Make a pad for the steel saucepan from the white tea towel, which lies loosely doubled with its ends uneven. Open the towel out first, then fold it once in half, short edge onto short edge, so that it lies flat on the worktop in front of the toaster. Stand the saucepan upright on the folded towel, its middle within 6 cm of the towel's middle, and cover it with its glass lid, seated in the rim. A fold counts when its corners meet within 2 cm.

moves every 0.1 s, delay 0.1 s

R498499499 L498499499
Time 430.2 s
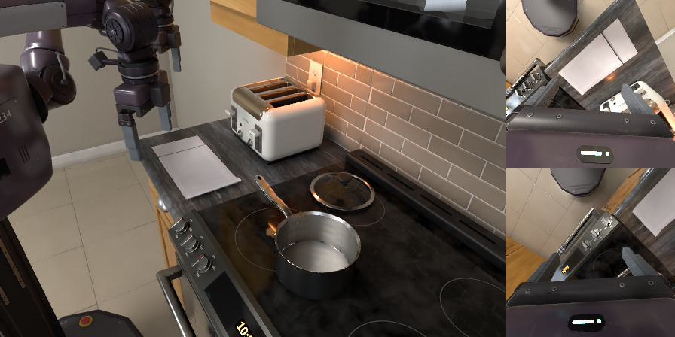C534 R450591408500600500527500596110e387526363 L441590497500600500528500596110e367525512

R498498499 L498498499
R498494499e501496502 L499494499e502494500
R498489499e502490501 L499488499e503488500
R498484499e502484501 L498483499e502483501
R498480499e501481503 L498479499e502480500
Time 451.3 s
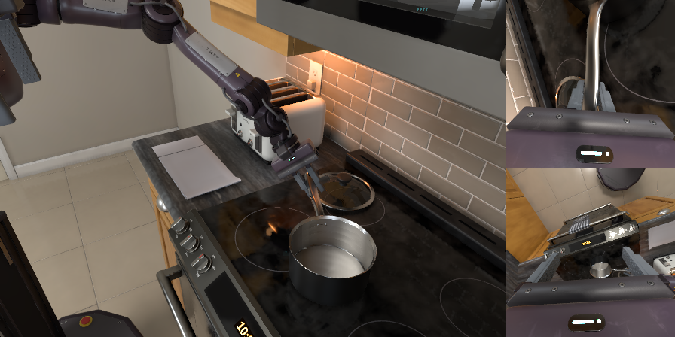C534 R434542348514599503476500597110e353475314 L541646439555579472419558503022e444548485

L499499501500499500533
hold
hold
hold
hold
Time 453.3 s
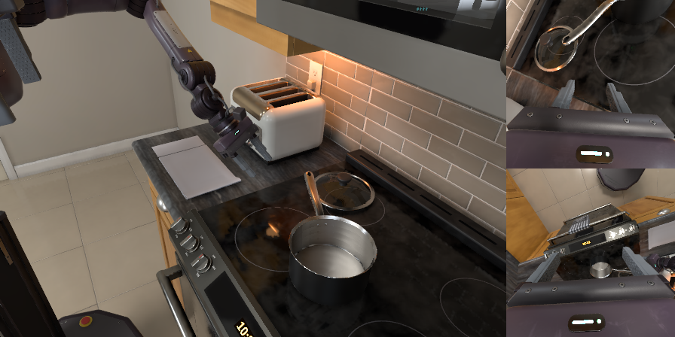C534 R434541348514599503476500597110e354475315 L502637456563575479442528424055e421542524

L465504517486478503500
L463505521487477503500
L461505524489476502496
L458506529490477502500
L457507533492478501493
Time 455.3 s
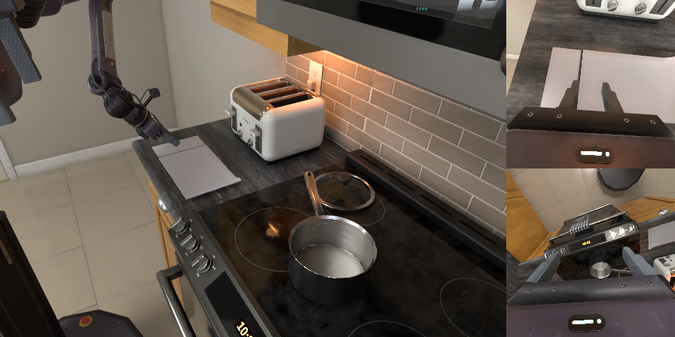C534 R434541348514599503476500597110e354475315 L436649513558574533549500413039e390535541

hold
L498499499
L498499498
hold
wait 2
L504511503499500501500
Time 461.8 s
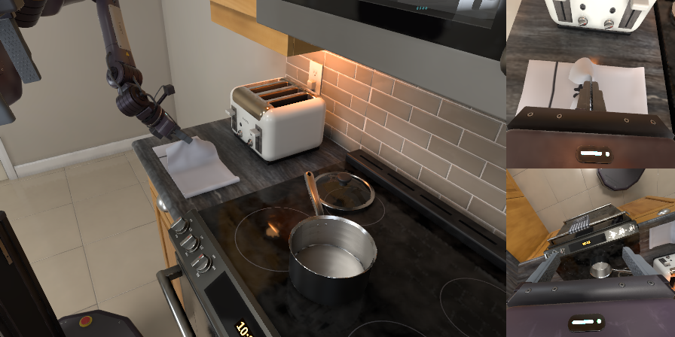C534 R434541348514599503476500597110e354474315 L452639498559574532549500413002e394536540

L510487479500500501500
L510489480500500501500
L510489480500500502500
L514490474499499503500e544522474
L518490468499499504500
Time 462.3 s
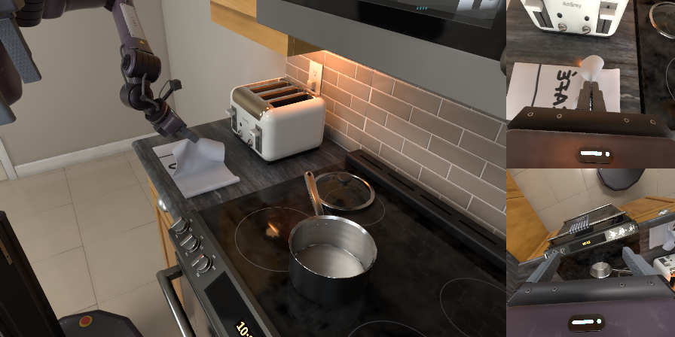C534 R434541348514599503476500597110e354474315 L459632485557576530548499412002e410544532

L520492464499499504500e548513462
L520497462498499505500e546498460
L521498461498500506500e541489460
L522501458497500506500e536487458
L523505454497500506500e535484454
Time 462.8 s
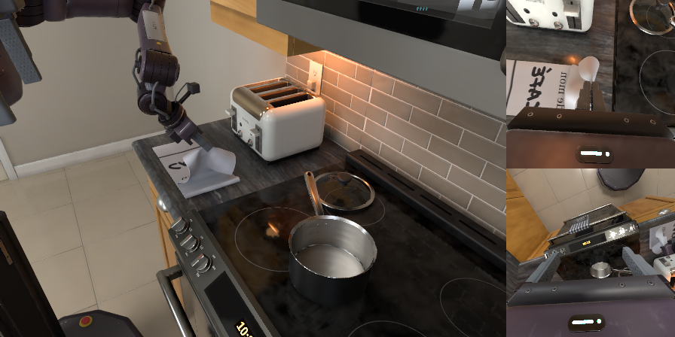C534 R435541348514599503476500597110e354474315 L472630465550582528549500413002e433544511

L524510453497500505500e531485451
L525514454497500504500e525487449
L524519456498500503500e519498451
L523523457498500502500
L520528460
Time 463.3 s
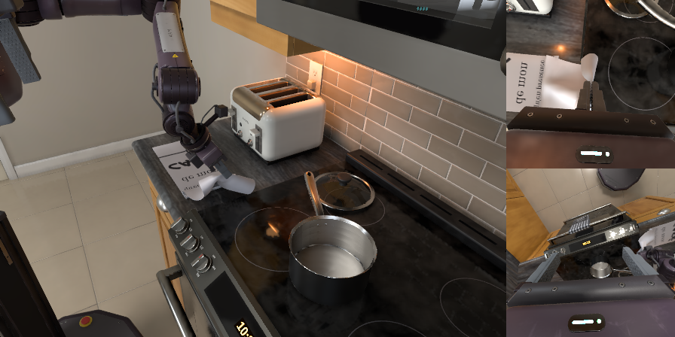C534 R434541347514599503476500597110e354474314 L486638440543587525549501413002e445541483

L519530462
L516527467
L514522473
L511518478
L509515481
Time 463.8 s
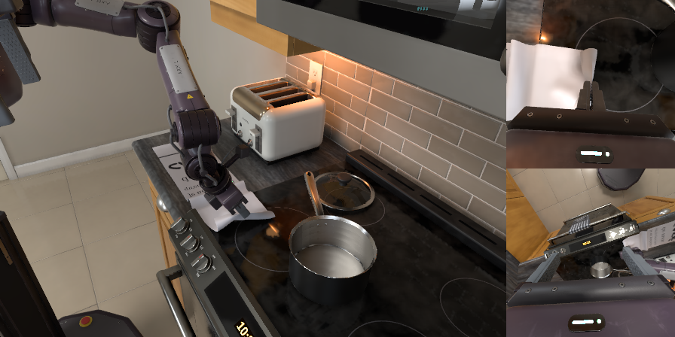C534 R434542347514599504476500597110e354474314 L496652421542587524549500413002e445551462

L509513482
L508510484
L504505491
L500501498500501500517
L499499501
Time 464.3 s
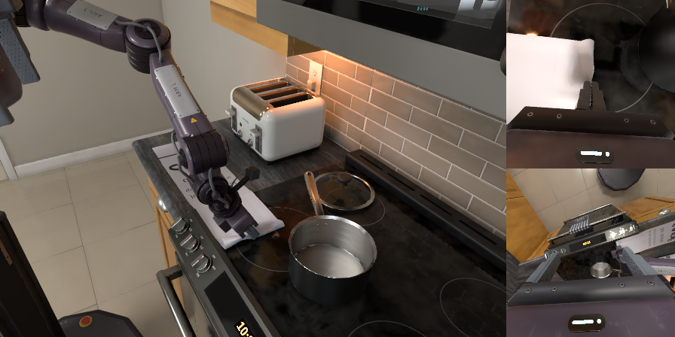C534 R434542347514599504476500597110e354474314 L501658413542587524549500413002e442556453

L499498502499500500531
L499497502
L499497501500500499540
L499497500500500499531
L498496499500500500500
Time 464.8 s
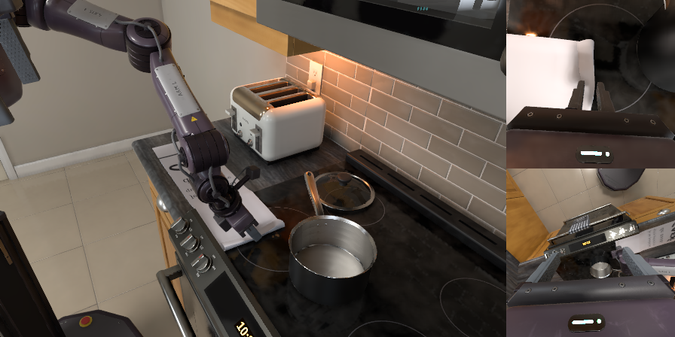C534 R434541347514599504476500597110e354474314 L501657413543587523549500413035e443555453

L498489497
L497483493
L497479491
L497481491
L498488495
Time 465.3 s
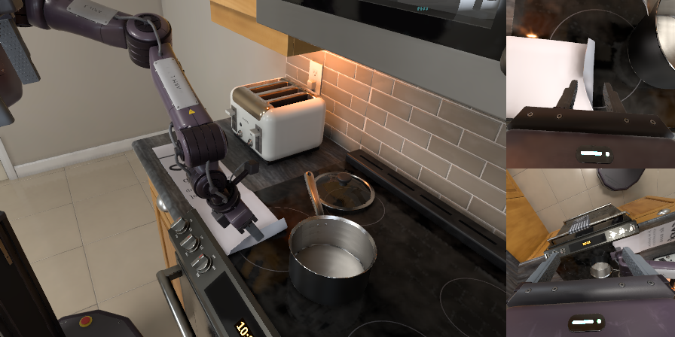C534 R434542347514599504476500597110e354474314 L500650410543587523549500413045e444551452

L498495499
hold
hold
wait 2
L499500502
L499500503
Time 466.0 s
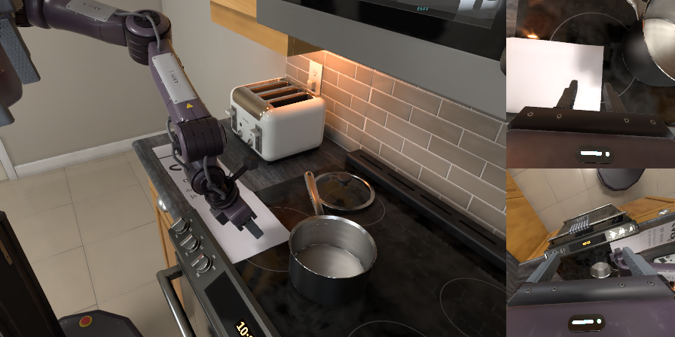C534 R434542347514599504476500597110e354474314 L500648408543587523549500413045e444551452

hold
L499499502
hold
hold
L503509502504499493496
L506519504508499486493
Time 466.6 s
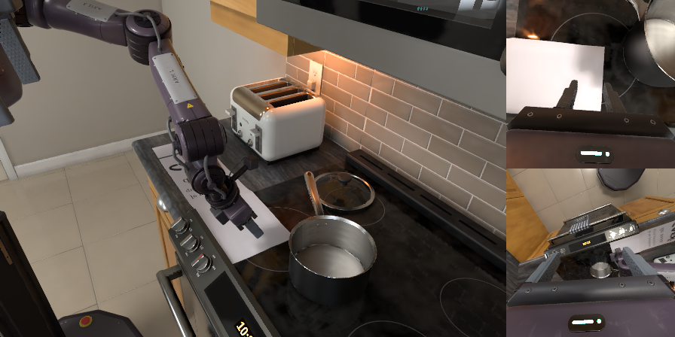C534 R434541347514599504476500597110e354474314 L500648409544587524549500413045e443552451

L505519503508500486500
L505513502506500489500
L502510502504500493500
L500509502
L501507503500500498500
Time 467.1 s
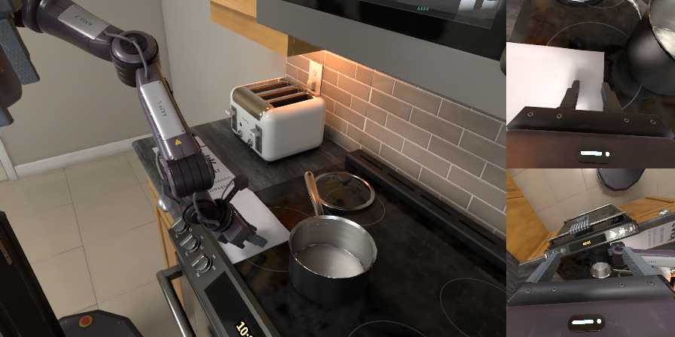C534 R434542347514599504476500597110e354474314 L503657410559573534549500413038e437561442

L500507502
L500504502500500500500
hold
hold
hold
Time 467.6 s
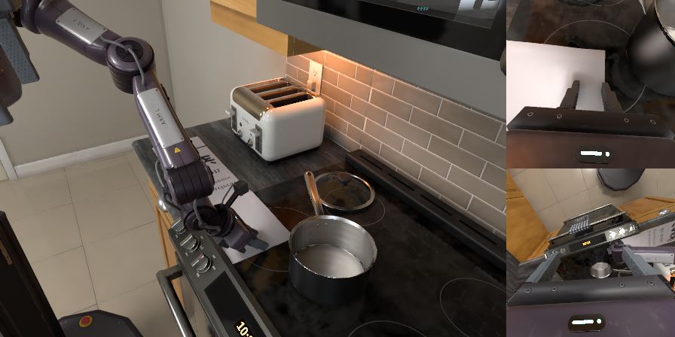C534 R434541347514599504476500597110e354474314 L504660410560573534550500413038e436562441

L498500501499500501496
L498500501498500502492
L499500501498500503500
L499500502499500503490
L498499502500500501500
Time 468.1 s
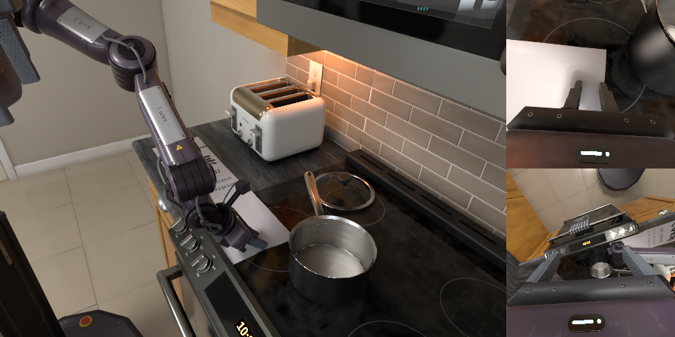C534 R434542347514599504476500597110e354474314 L504660410557575533550500413028e437561442

L498499502501500499496
L499499502501500498500
L499499501501500498497
L498499501501500497500
L498499502501500497496
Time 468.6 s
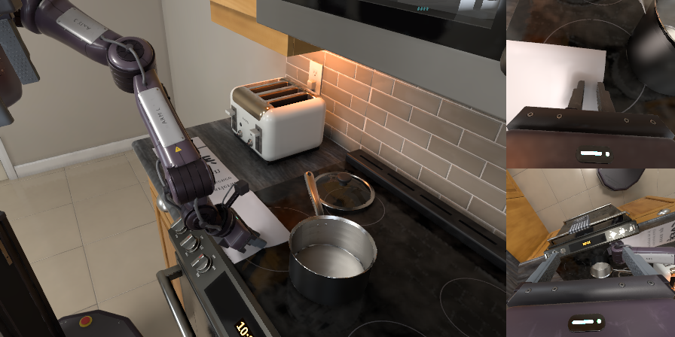C534 R434542347514599504476500597110e354474314 L504659410560572534550500413021e436562441

L498499502501500498500
L499499501501500498496
L499499501502500498500
L499499502502500497495
L498499502501500497500
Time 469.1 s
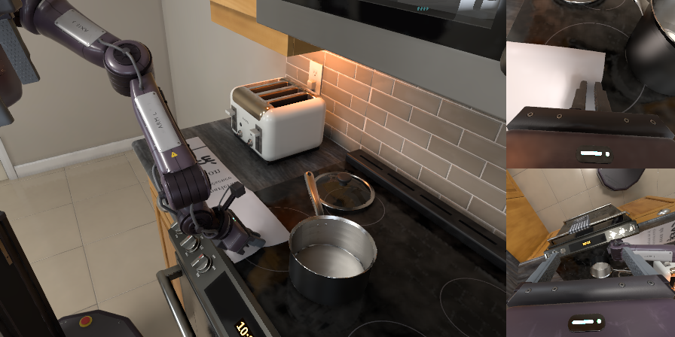C534 R434541347514599504476500597110e354474314 L503659410563569536550500413006e435563439

L498499501501500498495
L499499501501500498500
L499499502501500497500
L499499502501500497500
L499499502501500498500
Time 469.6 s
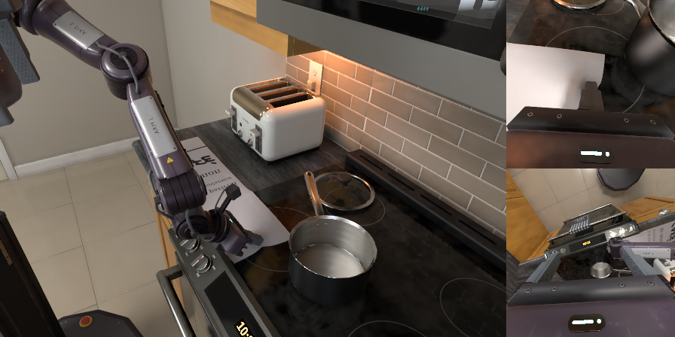C534 R434542347514599504476500597110e354474314 L503659410566565537550499413000e433565437

L499500502500500500500
L499500502499500502500
hold
L499500502499500502500
L499500502499500502500
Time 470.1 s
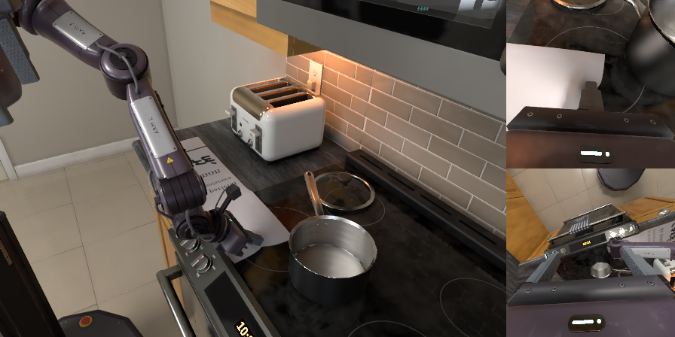C534 R434542347514599504476500597110e354474314 L503659410565566537549500413000e434564438

L498498503499500502500
L494492510499500502500
L491485517
L488478524
L486475526
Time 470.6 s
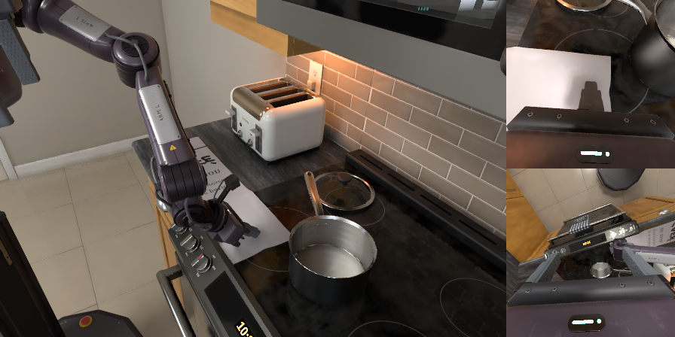C534 R434542347514599504476500597110e354474314 L500654416564568536549500413000e440558448

L487478523
L490484517
L494491509
L498497503
hold
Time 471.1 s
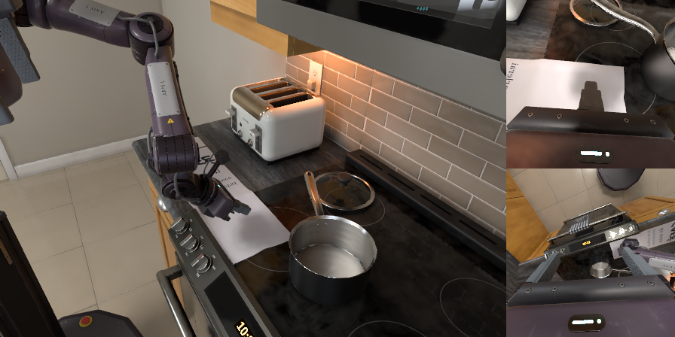C534 R434541347514599504476500597110e354474314 L496647423564568536549500413000e444553457

hold
L502504495499500501517
L505508489498500502535
L506509487498501503500
L506508488498501503540
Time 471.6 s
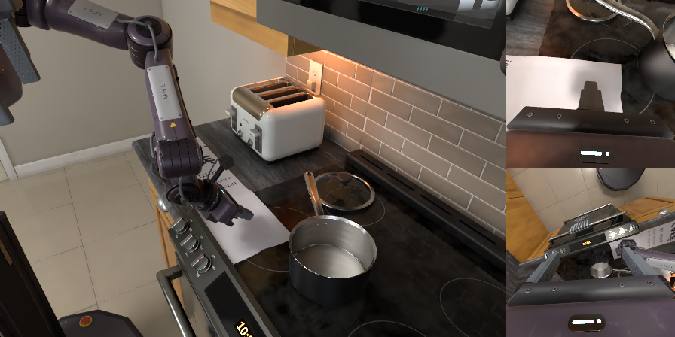C534 R434541347514599504476500597110e354474314 L498650419562571535549500413013e443555454

L506509488
L505510487499500502500
L504510487
L504508488
L501505493
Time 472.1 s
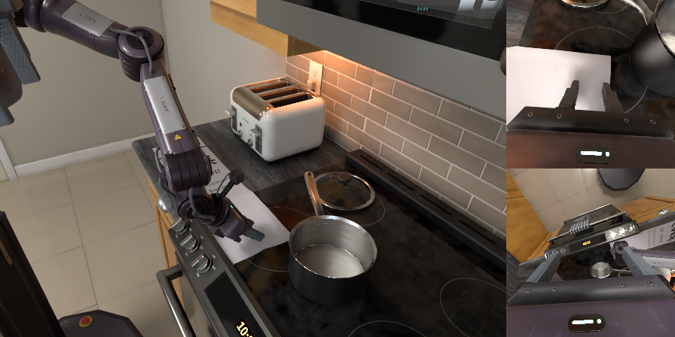C534 R434542347514599504476500597110e354474314 L502656412559573534549500413040e439559445

L500501499
L500503502
L500506503
L500508502
L500507502
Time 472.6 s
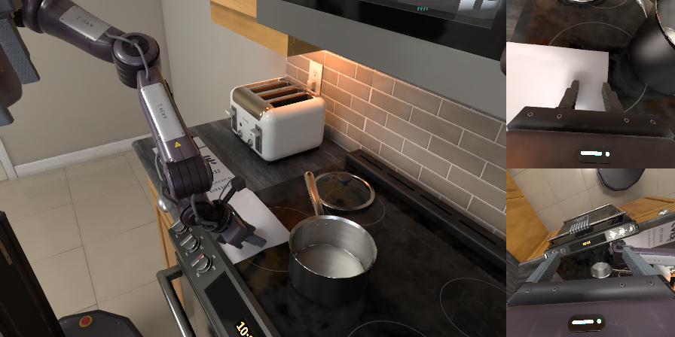C534 R434541347514599504476500597110e354474314 L502659412560573534549500413040e438561444

L499503502
L498501502
hold
hold
L499501502500500500494
L499501502500500499490
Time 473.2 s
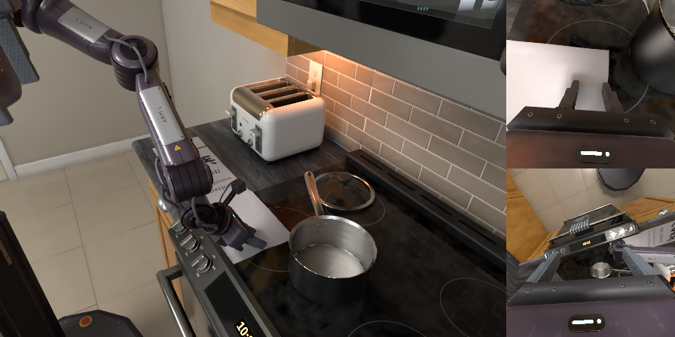C534 R434542347514599504476500597110e354474314 L503660412560573534549500413040e437562443

L498501502501500499500
L498500502501500499490
L498500502501500499500
L499501502501500498490
hold
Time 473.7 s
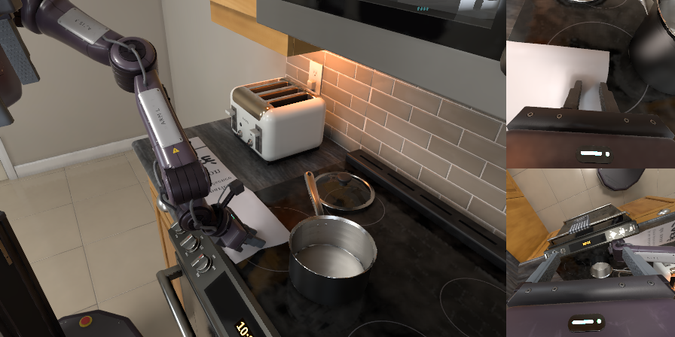C534 R434542347514599504476500597110e354474314 L503659412562570535549500413030e437563442

L498500502501500499500
hold
hold
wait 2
L498501502500500499493
L498500502500500499490
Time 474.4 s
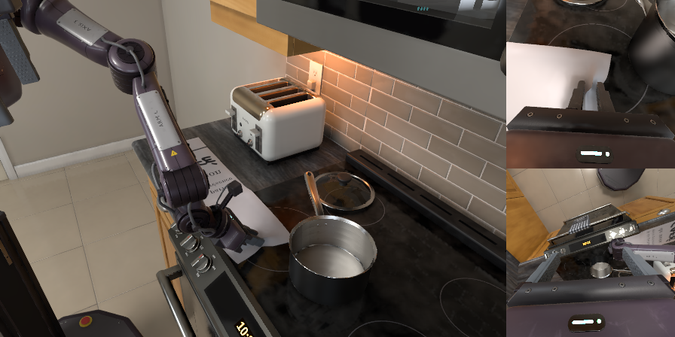C534 R434542347514599504476500597110e354474314 L503659412563569535549500413020e436563442

L498500502501500499500
L499500502501500499500
L498500501501500499494
L498500502501500498495
hold
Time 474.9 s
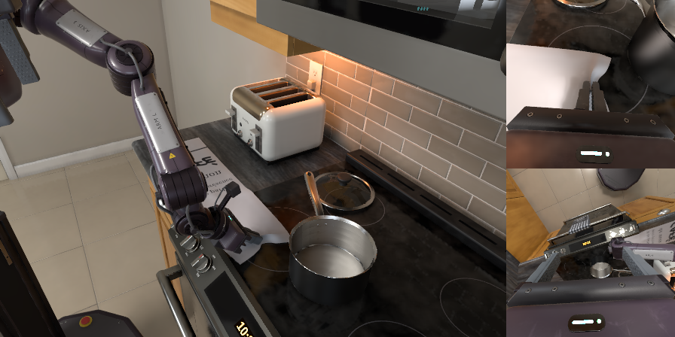C534 R434542347514599504476500597110e354474314 L502659412565566537549500413003e435564441

L498500501500500499500
L499500501500500500500
L499500502499500502500
L498500502499500503500
L498499503499500502500
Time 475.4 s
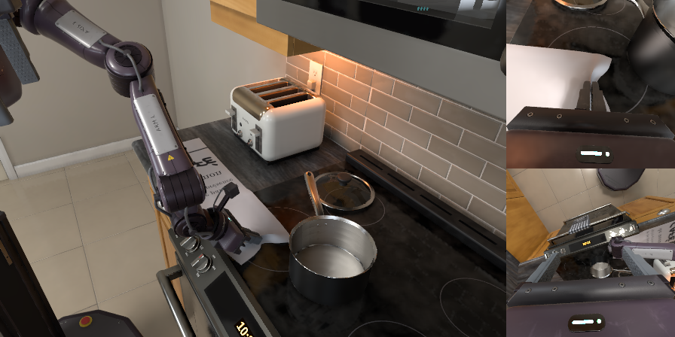C534 R434541347514599504476500597110e354474314 L502659412565567536549500413003e436564441

L495492510499500502500
L490484518
L487478524
L485476526e514481527
L488479523
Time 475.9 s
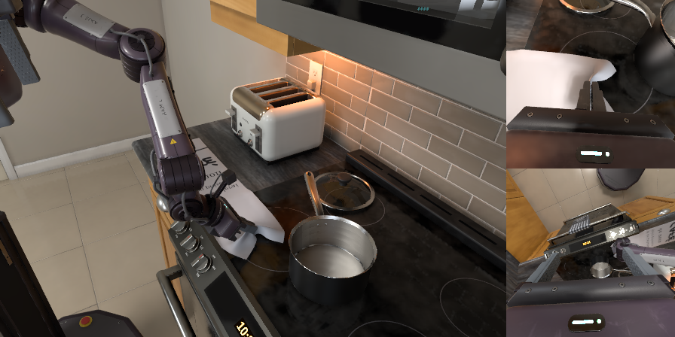C534 R434542347514599504476500597110e354475314 L498652419564568535549500413002e443556454

L490484517
L494490509
hold
hold
L499500501
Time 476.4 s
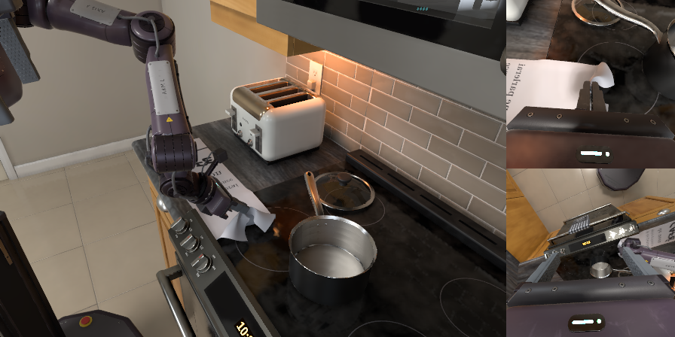C534 R434541347514599504476500597110e354475315 L495647425564568536549500413002e444553458

hold
hold
L494490511
L488480521
L483473529e506479527
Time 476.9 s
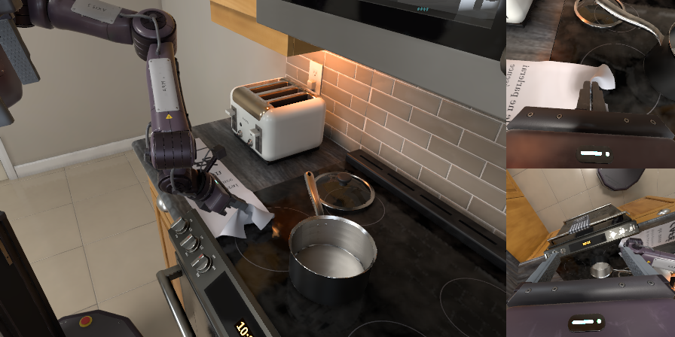C534 R434542347514599504476500597110e354475314 L493643429564568536549500413002e445550464

L479472535e507466524
L478474540499500501500e504459524
L476477543499499502500e502462529
L474483545499499504500e497472537
L474489546498500505500
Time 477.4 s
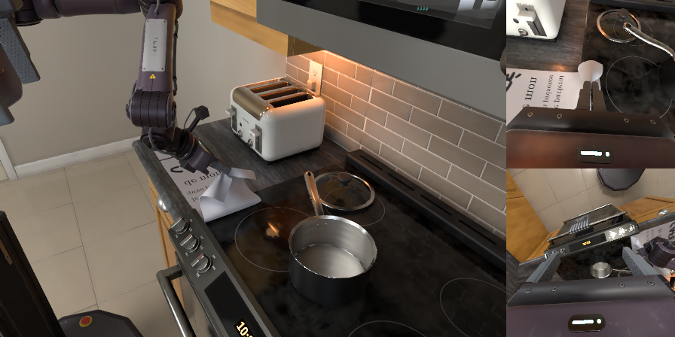C534 R434541347514599504476500597110e354474314 L481630450562571534549499413002e446532481

L474495548498500505500
L473498547498499505500
L473501545497499505500e470500561
L473503544497500506500e456509570
L474506543497500505500e444515570
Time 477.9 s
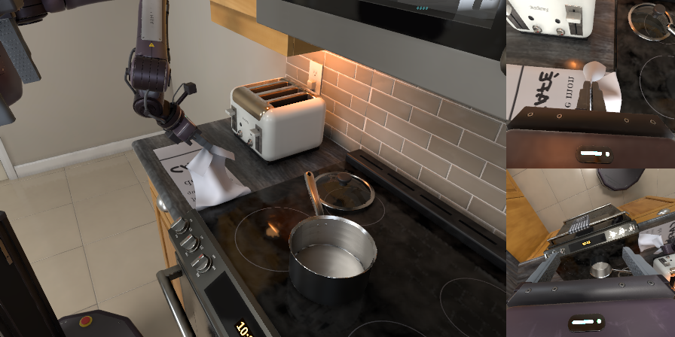C534 R434542348514599504476500597110e354474314 L467630475554578530549500413002e431530514

L475508543497500504500e432514563
L474513542498500503500e424514552
L474519540498500503500
L476523540e432506526
L478527539e453496514
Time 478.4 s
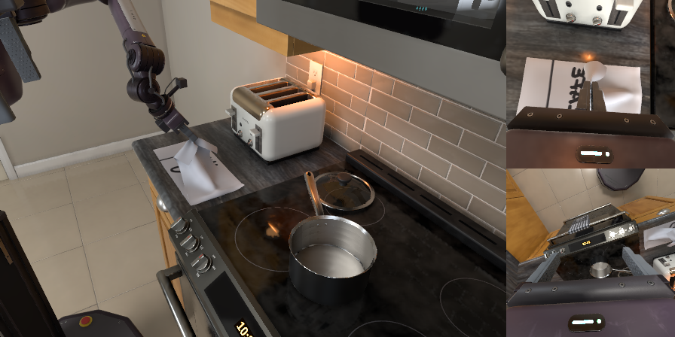C534 R434541348514599503476500597110e354475315 L453639498549583527550499413002e392537540

L479530539e477490505
L481530536500501500500e494492501
L483527530e502496499
L485523525e505500499
L486518521e505501500
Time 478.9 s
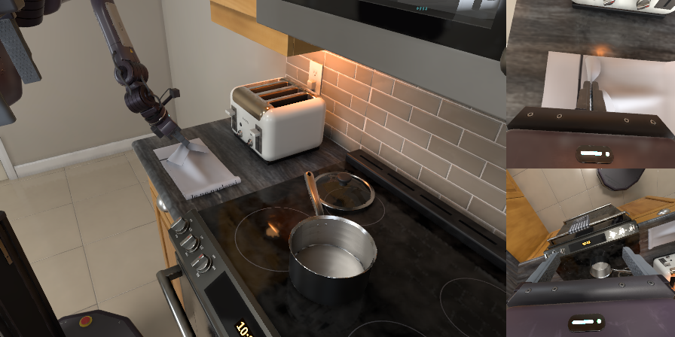C534 R435542348514599503476500597110e354474315 L444654516549583527549500413002e387533542

L487515519e505501500
L488513517e506501500
L489511516e505501500
L492506510e502501500
L496501503500500500516e501501501
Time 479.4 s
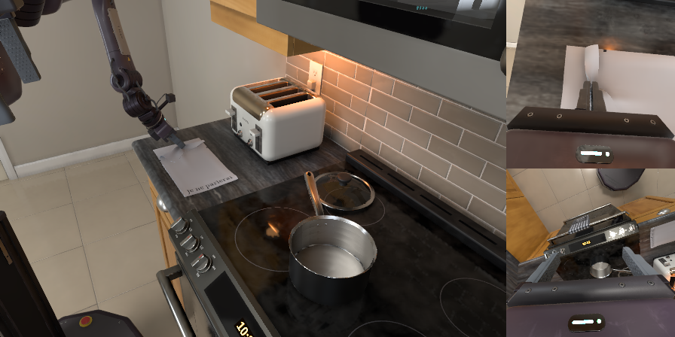C534 R434541348514599503476500597110e354474314 L439661525549583527549499413002e389534541

hold
L499498499500500500531
R498500499 L499498499
L499497499500500500534
L498496500
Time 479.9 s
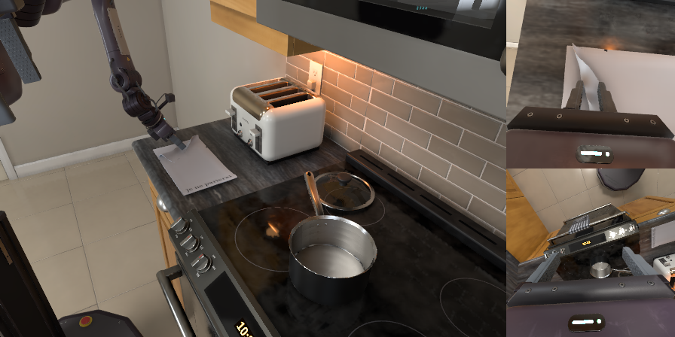C534 R434542348514599503476500597110e354474314 L439660525549583527549499413040e388533541

L498496500
L495491501
L491484502
L489480503
L489480503
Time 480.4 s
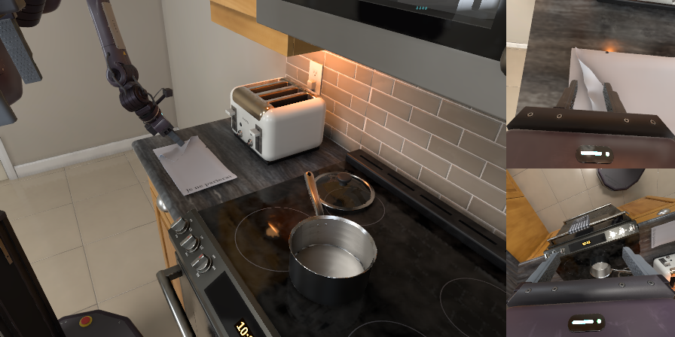C534 R434542348514599503476500597110e354474314 L436654527549583527549500413045e382528542

L492486501
hold
L500499500
hold
hold
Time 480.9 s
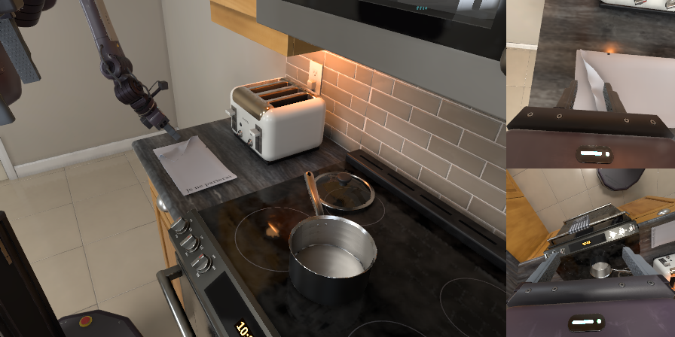C534 R435542348514599503476500597110e354474315 L434651527549583527549500413045e378525542

hold
L497499499
L497499498
hold
L499499498
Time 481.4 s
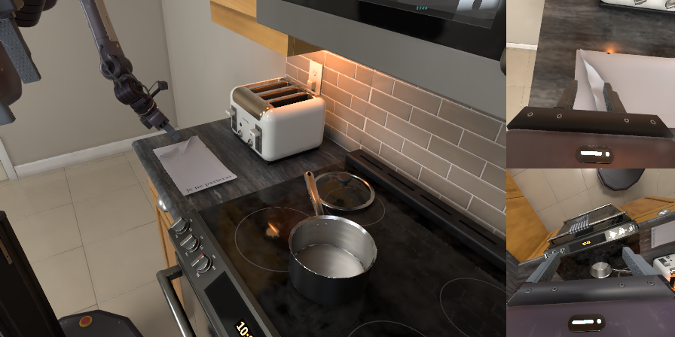C534 R434541348514599503476500597110e354474314 L434651527549583527549500413045e378525542

hold
hold
L503501486
L507503471500500501496
L512505458499500503500
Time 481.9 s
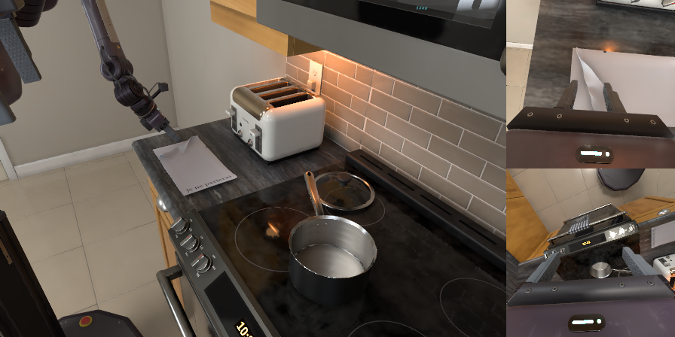C534 R434541348514599503476500597110e354474314 L436652521548583527549500413045e382528542

L514507452498500503493
L513507452498500502500
L510508459499500502500
L505512473499500502500
L499516489
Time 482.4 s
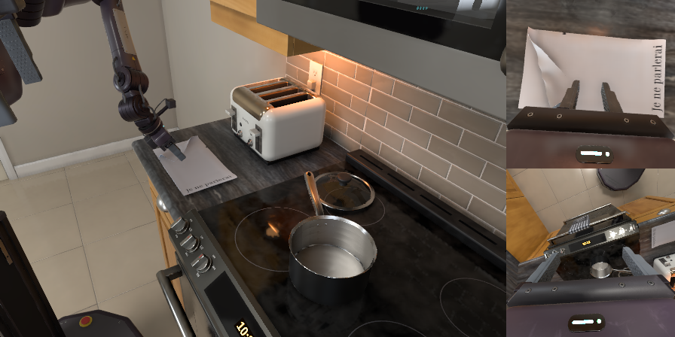C534 R435542348514599503476500597110e354474314 L443657499544586524549499413038e397539538

L492514504
L487510514
L484505520
L484501521
L484499521
